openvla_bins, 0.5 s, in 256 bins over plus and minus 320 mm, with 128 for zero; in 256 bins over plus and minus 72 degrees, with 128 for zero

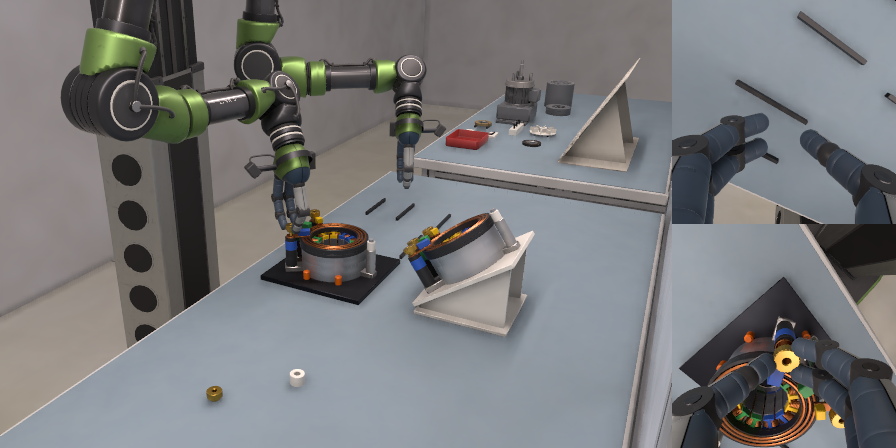R -81 -2 1201, -1 92 39, -47 -35 81, 11, tips 0 -15 144, 12 15 147, -12 12 146. L 163 -106 1488, 0 92 38, -3 38 -92, 26, tips 0 22 146, 12 -21 147, -12 -21 147. Base. Camera 1365, 0 -92 -38

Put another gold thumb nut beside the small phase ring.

128 127 128 128 128 128 0 128 128 128 128 128 128 128 128 128 128 128 128 128 128 128 52 128 128 128 128 128 128 128 128 128 128 128 128
